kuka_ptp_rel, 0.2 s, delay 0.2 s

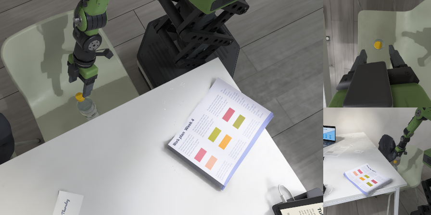R joints -9 80 8 74 3 0 -7, 569 138 709, 41 14 -90, 25 -97 -4, 66. Torso joints 231. Camera 515 605 1671, -16 -26 -95, -88 47 1

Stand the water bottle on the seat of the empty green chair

PTP_REL {A1 0.17, A2 -1.71, A3 0.07, A4 1.58, A5 0.04, A6 0.15, A7 0.13}
